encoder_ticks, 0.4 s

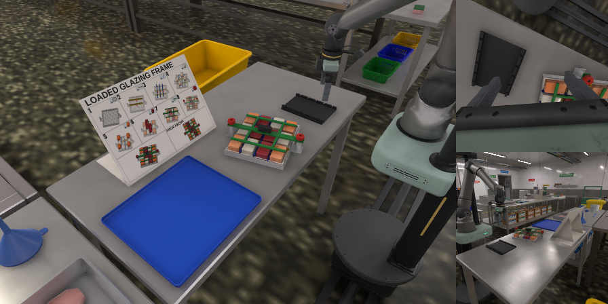R joints -96 16 -81 127 20 52 153, 370 139 169, 0 0 -100, -48 88 0, 110. Torso joints 521. Base. Camera -4 1151 749, 48 -59 -65, -78 -63 -1
957,2230,1123,3496,2281,2642,3794,110,521,0,0,2048

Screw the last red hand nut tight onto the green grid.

957,2225,1113,3499,2272,2641,3789,110,521,0,0,2048
